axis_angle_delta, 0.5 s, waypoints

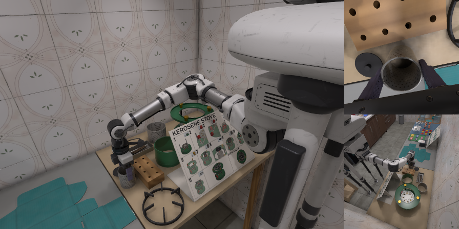R 678 268 65, 0 0 -100, -100 -1 0, 69. Base. Camera 21 462 671, 73 -51 -45, -59 -80 -5

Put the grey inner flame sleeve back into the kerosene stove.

position: -0.1 -0.1 3.7; gripper: 6.3
